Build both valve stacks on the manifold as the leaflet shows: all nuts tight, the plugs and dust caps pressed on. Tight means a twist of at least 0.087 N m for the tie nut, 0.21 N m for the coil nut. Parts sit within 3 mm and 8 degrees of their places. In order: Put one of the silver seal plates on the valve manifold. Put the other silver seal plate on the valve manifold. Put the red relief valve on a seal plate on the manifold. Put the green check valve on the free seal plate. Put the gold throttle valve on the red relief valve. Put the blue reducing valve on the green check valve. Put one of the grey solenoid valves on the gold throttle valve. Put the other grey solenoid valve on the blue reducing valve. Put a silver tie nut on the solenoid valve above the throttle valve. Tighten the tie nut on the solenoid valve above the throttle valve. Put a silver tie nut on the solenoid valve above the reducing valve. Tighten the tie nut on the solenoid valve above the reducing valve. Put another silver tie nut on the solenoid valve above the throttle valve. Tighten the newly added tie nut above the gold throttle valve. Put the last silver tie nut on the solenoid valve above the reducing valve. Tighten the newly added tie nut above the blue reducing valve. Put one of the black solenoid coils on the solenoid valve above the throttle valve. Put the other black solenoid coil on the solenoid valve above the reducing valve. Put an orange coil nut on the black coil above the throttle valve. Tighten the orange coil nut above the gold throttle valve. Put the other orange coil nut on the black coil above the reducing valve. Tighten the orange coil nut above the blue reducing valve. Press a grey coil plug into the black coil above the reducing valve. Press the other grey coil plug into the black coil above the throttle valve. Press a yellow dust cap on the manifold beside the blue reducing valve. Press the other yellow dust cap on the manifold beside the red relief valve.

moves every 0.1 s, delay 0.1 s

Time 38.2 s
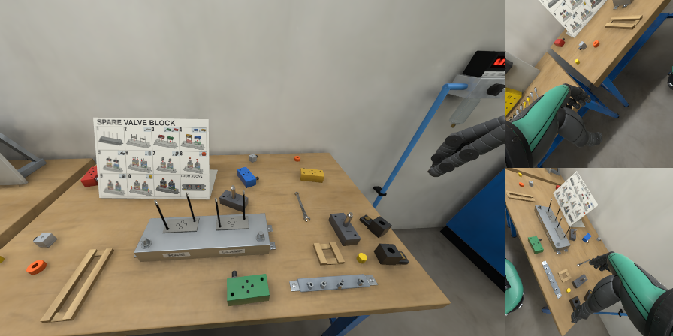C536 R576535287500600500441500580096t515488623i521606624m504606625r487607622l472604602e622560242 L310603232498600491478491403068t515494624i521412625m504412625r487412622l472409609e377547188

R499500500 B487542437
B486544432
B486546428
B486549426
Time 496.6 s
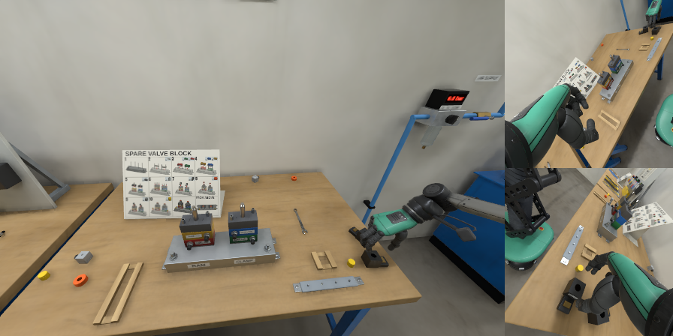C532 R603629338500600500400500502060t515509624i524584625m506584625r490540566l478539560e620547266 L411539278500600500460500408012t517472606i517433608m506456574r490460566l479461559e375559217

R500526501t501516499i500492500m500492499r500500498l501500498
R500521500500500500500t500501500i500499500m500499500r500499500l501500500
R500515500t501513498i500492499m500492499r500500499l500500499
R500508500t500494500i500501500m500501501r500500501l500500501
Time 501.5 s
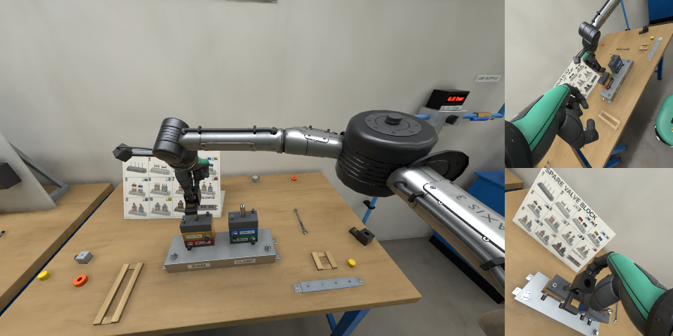C532 R455580349501600499490501599034t516522624i523571625m506571625r490543556l478542551e541528303 L411539278500600500460500408012t517472606i517433608m506456574r490460566l479461559e375560217

R501502502
hold
hold
R502503497499499502500
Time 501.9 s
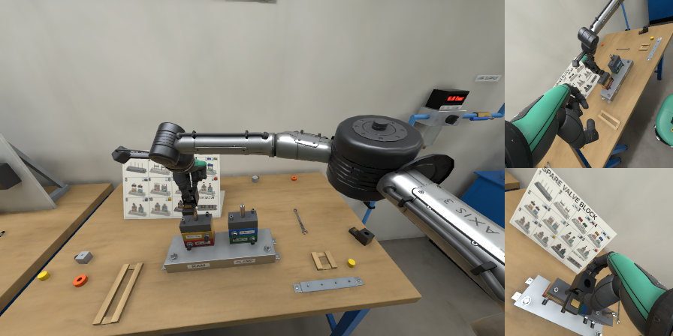C532 R455581350500600500490500600034t515522624i524571625m507571625r490543556l478542551e540529303 L411539278500600500460500408012t517472606i517433608m506456574r490460566l479461559e375560217

R504506496498499504500
R504504497
hold
R500499499
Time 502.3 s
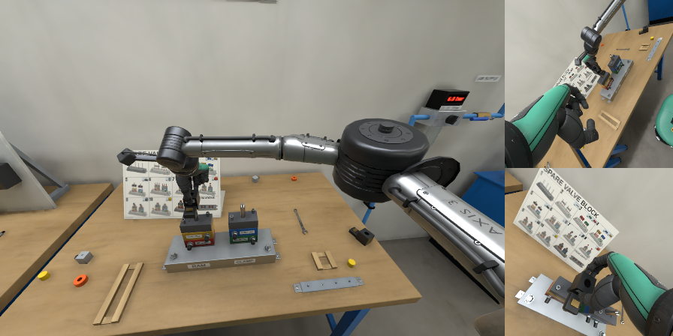C532 R456583349496600498489501599034t515522624i524571625m507571625r490543556l478542551e544530304 L411539278500600500460500408012t517472606i517433608m506456574r490460566l479461559e375560217

hold
hold
hold
hold
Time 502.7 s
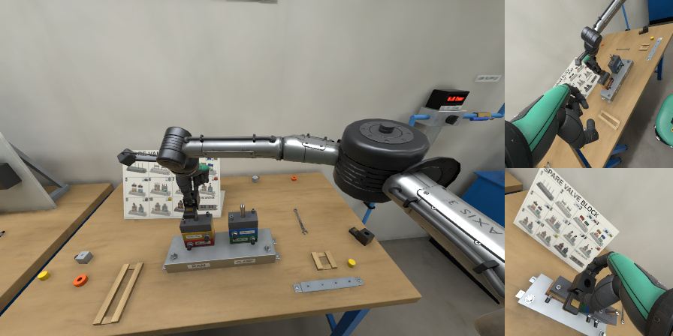C532 R456583349496600498489501599034t515522624i524571625m507571625r490543556l478542551e544530304 L411539278500600500460500408012t517472606i517433608m506456574r490460566l479461559e375560217

R500499500499500500500
R500500500
hold
R500501499
R500502499
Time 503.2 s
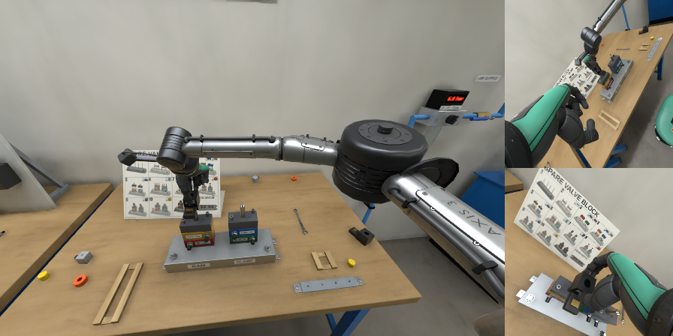C532 R456584349496600497489502599034t515522624i524571625m507571625r490543556l478542551e543531304 L411539278500600500460500408012t517472606i517433608m506456574r490460566l479461559e375560217

R500504500
R500504500
R501503500t501524493
R501503499
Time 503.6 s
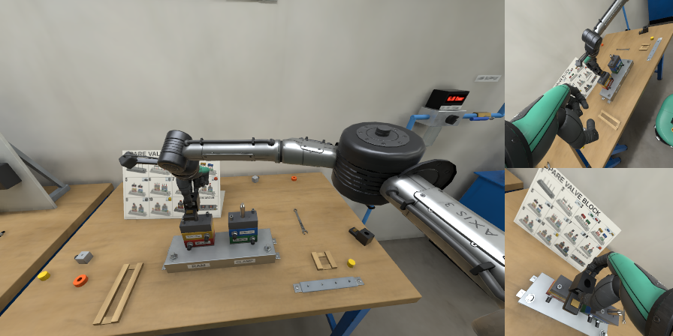C532 R455586349496600497489502599034t515522624i524571625m507571625r490543556l478542551e543532304 L411539278500600500460500408012t517472606i517433608m506456574r490460566l479461559e375560217

R501503499
R500504499
R500503500
R500502500
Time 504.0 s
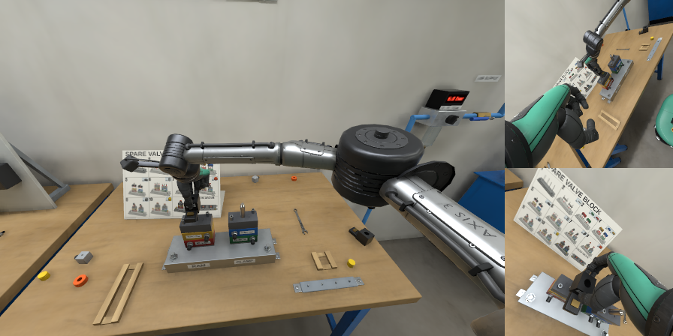C532 R455588349496600497489502599034t515522624i524571625m507571625r490543556l478542551e543533304 L411539278500600500460500408012t517472606i517433608m506456574r490460566l479461559e375560217

hold
R500500499
hold
hold
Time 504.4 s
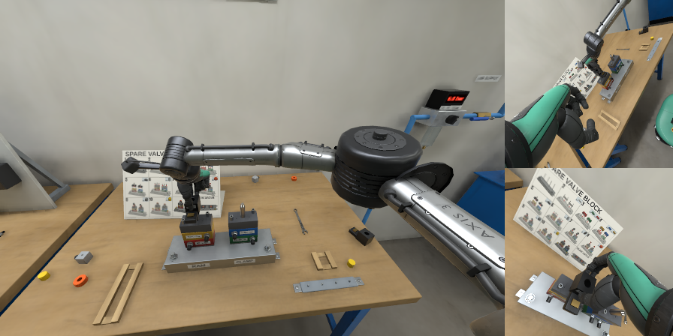C532 R455589349496600497489502599034t515522624i524571625m507571625r490543556l478542551e543533304 L411539278500600500460500408012t517472606i517433608m506456574r490460566l479461559e375560217

hold
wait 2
R501498499
R501498498
hold
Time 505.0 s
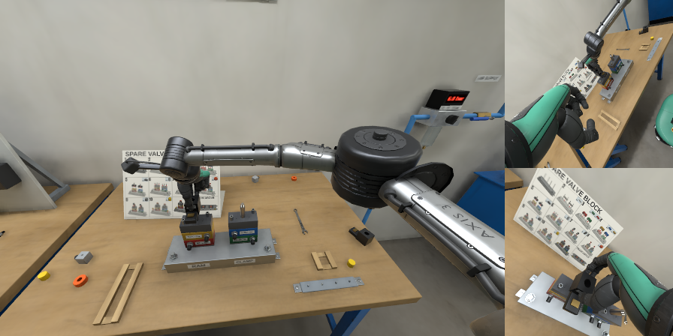C532 R456589349496600498489502599034t515522624i524571625m507572625r490543556l478542551e543533304 L411539278500600500460500408012t517472606i517433608m506456574r490460566l479461559e375560217

hold
hold
R501509499
R501518499
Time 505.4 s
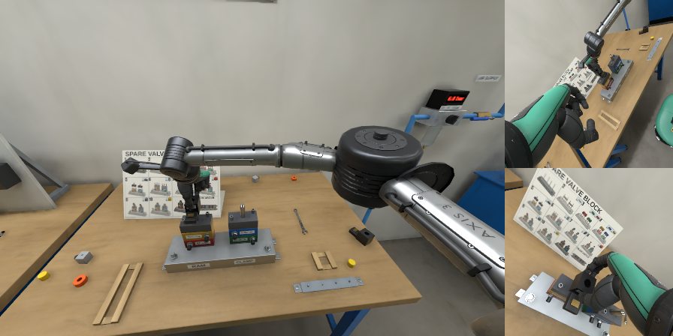C532 R456590349496600498489502599034t515522624i524571625m507572625r490543556l478542551e544533304 L411539278500600500460500408012t517472606i517433608m506456574r490460566l479461559e375560217

R500520498
R500515498e499504500
R501511498
R501508498
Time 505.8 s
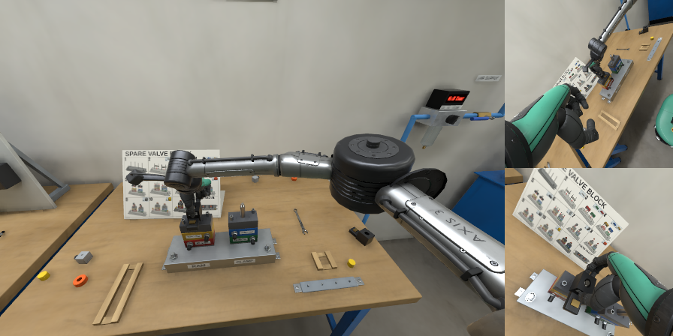C532 R456597349496600498489502599034t515522624i524572625m507572625r490543556l478542551e543536304 L411539278500600500460500408012t517472606i517433608m506456574r490460566l479461559e375559216

R501505498
Rt502525493
hold
hold
R500498499500500500500
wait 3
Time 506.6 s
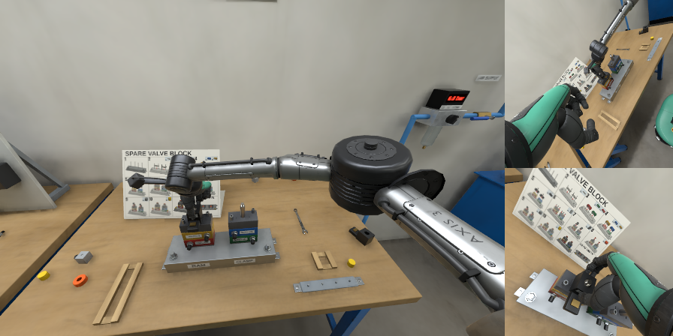C532 R455598349496600498489502599034t515522624i524572626m507572625r490543556l478542551e543537304 L411539278500600500460500408012t517472606i517433608m506456574r490460566l479461559e375559217

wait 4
R500499499t502518496i499491498m499491498
Rt500505499i500497499m500497499
Rt500499500i500501500m500501500
Rt500499500i500501500m500501500
Rt500498500i500502500m500502500
Rt500498500i500502500m500502500
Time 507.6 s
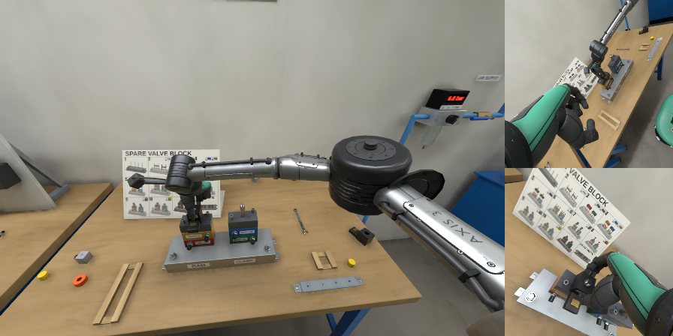C532 R455598349496600498489502599039t515520624i524574626m507574626r490543556l478542551e543537304 L411539278500600500460500408012t517472606i517433608m506456574r490460566l479461559e375559217

Rt500494500i500506500m500506500r500499502l500499501
Rt500492500i500509500m500509499r500499504l501498503
Ri500506500m500506500r500498507l501498506
Rt500497500i500502500m500502500l500499504
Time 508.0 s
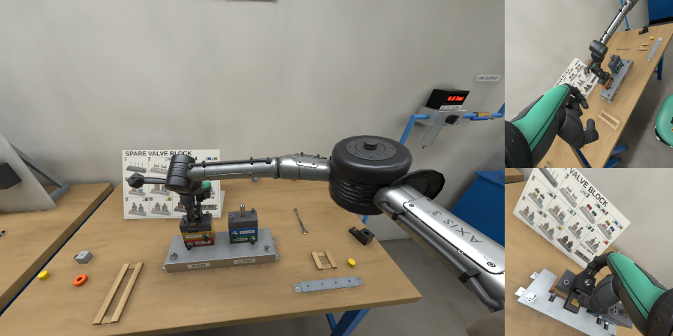C532 R455598349496600498489502599053t515514625i524581626m507582625r490542558l478541553e543537304 L411539278500600500460500408012t517472606i517433608m506456574r490460566l479461559e375559217

Rr500499503
Rr500500502l500500502
Rr500500502
hold
Rr500500502l500500502
hold
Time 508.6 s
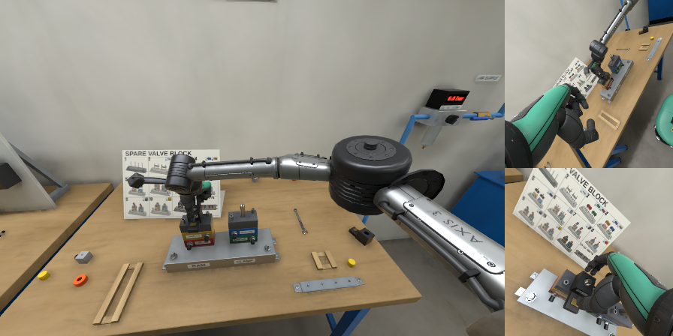C532 R455598349496600498489502599055t515512624i524582626m507582626r490540565l478540559e543537304 L411539278500600500460500408012t517472606i517433608m506456574r490460566l479461559e375559217

hold
R501500501l501499501
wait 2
R500498500
R501489499
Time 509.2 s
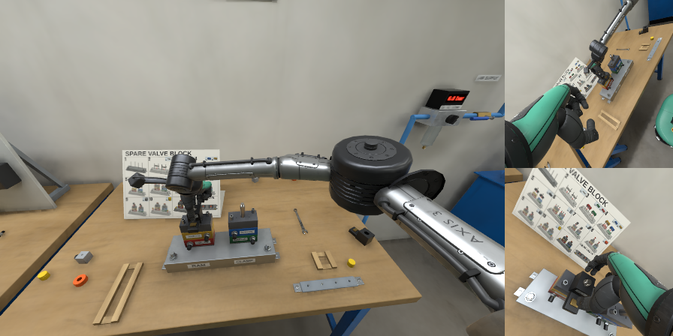C532 R456598349496600498489502599055t515512624i524582626m507582626r490540566l479539560e543537304 L411539278500600500460500408012t517472606i517433608m506456574r490460566l479461559e375559217

R505479497t500497500i500502500m500502500
R520475491500504500500i500503500m500503500
R537477483499509499500t500497500
R550479478499512499500e541483500
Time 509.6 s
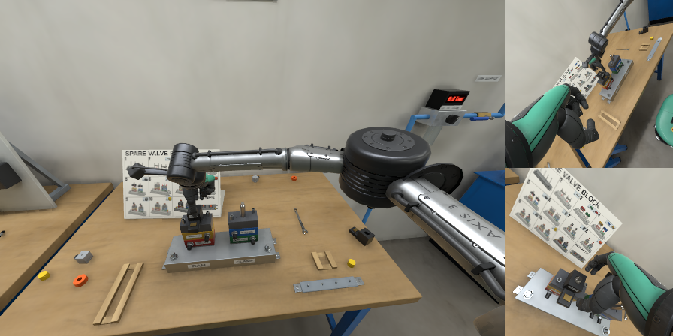C532 R464589346496600498495502600060t515510624i524584626m507584626r490540566l479539560e551532305 L411539278500600500460500408012t517472606i517433608m506456574r490460566l479461559e375559217

R555482476500512499500e546484497
R558484476500513499500e547487494
R558486478499513499500e546489492
R560494484499514499500e546494488
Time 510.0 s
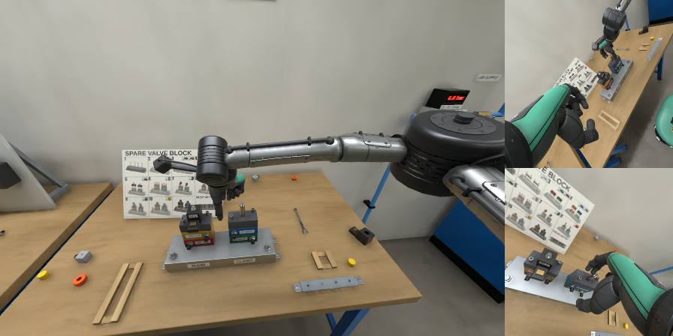C532 R487582336496600500513501599061t515509624i524585626m507585626r490540566l479539560e570526303 L411538278500600500460501408012t517472606i517433608m506456574r490460566l479461559e375559217

R561502492499514499500e546501486
R561511501499514499500e543506484
R560519508499514498500e541508483
R559523512499514498500
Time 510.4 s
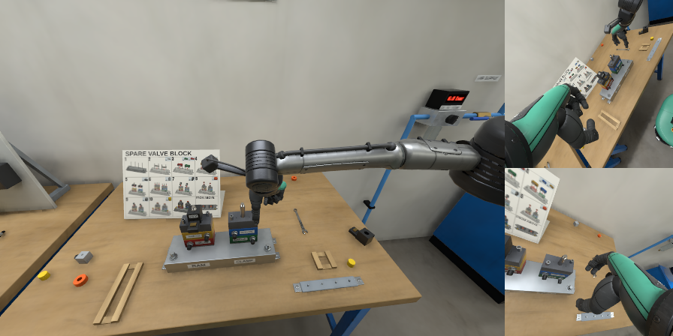C532 R512586336497600500533501594061t515509624i524585626m507585626r490540566l479539560e589528296 L411539278500600500460501408012t517472606i517433608m506456574r490460566l479461559e375559217

R558524513499513499500
R557524512499513499500
R557524512500513499500e530511478
R557523513500513499500e526508478
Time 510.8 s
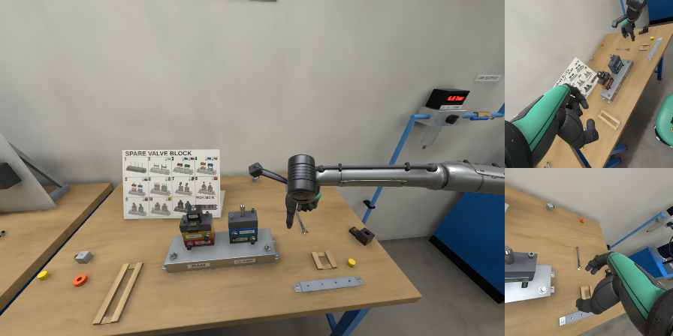C532 R536596341497600499550502586061t515509624i524585626m507585626r490540566l479539560e603533287 L411538278500600500460500408012t517472606i517433608m506456574r490460566l479461559e375559217

R557523513500513499500e522508479
R557523513500513499500
R557524513500513499500
R557523513500513499500
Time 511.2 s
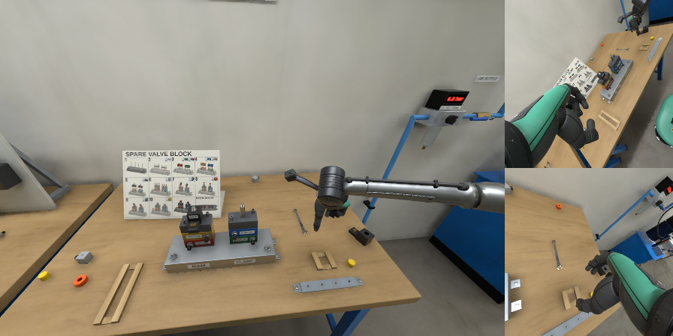C532 R557605346498600499564502577061t515509624i524585626m507585626r490540566l479539560e610536281 L411539278500600500460500408012t517472606i517433608m506456574r490460566l479461559e375560217

R557523514500513499500
R557523514500513499500e509505488
R557523513500513499500e506504492
R556522513501513499500e504505494
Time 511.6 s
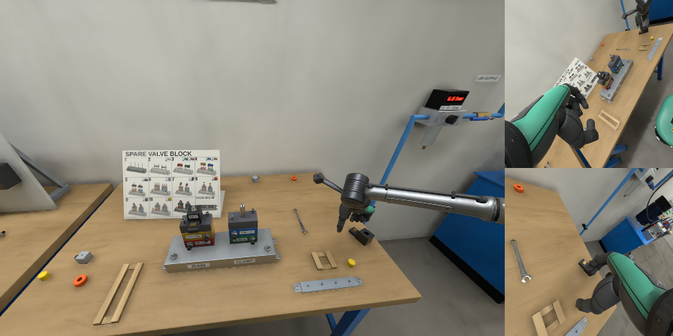C532 R584615353499600499578502562061t515509624i524585626m507585626r490540566l479539560e616540274 L411539278500600500460500408012t517472606i517433608m506456574r490460566l479461559e375559217

R555522513501512499500e502506497
R550520512501511499500
R542518509500509499500
R529511507500507499500
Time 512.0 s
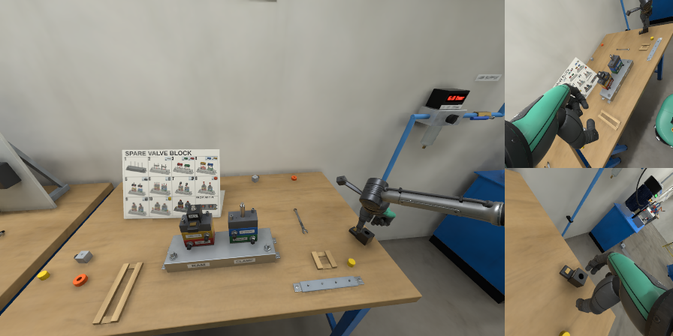C532 R605624357499600499587501549061t515509624i524585626m507585626r490540566l479539560e616542273 L411538278500600500460500408012t517472606i517433608m506456574r490460566l479461559e374559217

R517507505500504500500
R508502502501502500500
hold
hold
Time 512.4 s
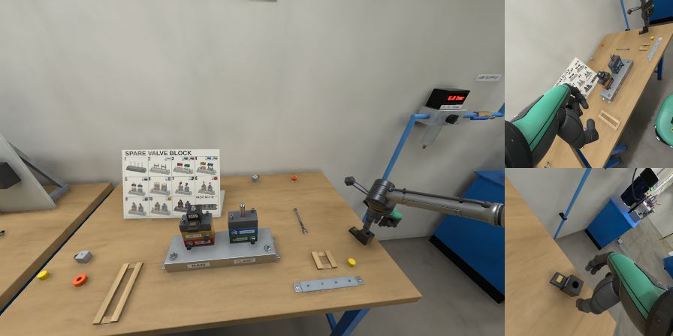C532 R610626359499600500589501545061t515509624i524585626m507585626r490540566l479539560e616543273 L411538278500600500460500408012t517472606i517433608m506456574r490460566l479461559e375559217

R500500500
R500502501
R499511503
R499520504500499499500t500503500i500498500m500497500
R499525504t500504500i500499500m500498500
